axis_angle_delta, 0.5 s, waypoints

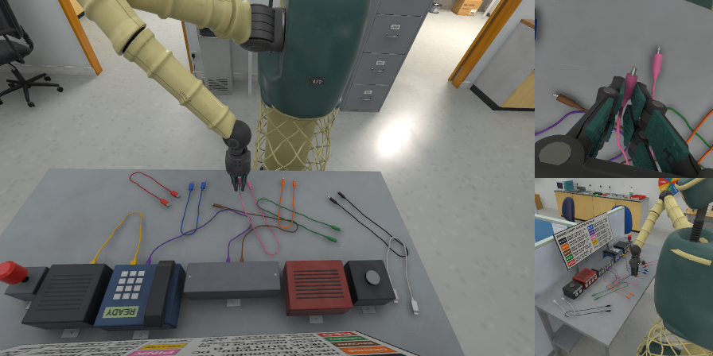R 469 -277 895, 0 0 -100, 0 100 0, 11. Base. Camera 1024 -234 1593, -64 7 -77, 3 100 6

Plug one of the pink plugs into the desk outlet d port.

position: 2.8 -0.5 3.8; rotation: -0.01 0.00 -1.00 33.9; gripper: 0.0
base: 0.0 0.0 0.0
